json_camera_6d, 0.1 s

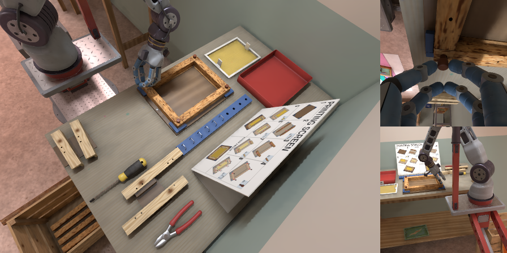R -186 -176 741, -42 71 56, 77 61 -20, 15, tips 18 -16 145, 18 15 146, -18 8 145, -18 -7 145. Base. Camera 1505, 10 -43 -90
{"arm": {"position": [-0.186, -0.176, 0.741], "rotation": [0.484, -0.349, 0.803, 0.766, 0.613, -0.196], "gripper": 0.015, "thumb": [0.018, -0.016, 0.145], "index": [0.018, 0.015, 0.146], "middle": [-0.018, 0.008, 0.145], "ring": [-0.018, -0.007, 0.145]}, "base": [0.000, 0.000, 0.000]}

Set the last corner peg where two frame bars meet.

{"arm": {"position": [-0.185, -0.179, 0.732], "rotation": [0.484, -0.348, 0.803, 0.766, 0.613, -0.196], "gripper": 0.027, "thumb": [0.018, -0.023, 0.146], "index": [0.018, 0.021, 0.146], "middle": [-0.018, 0.018, 0.146], "ring": [-0.018, -0.018, 0.146]}, "base": [0.000, 0.000, 0.000]}
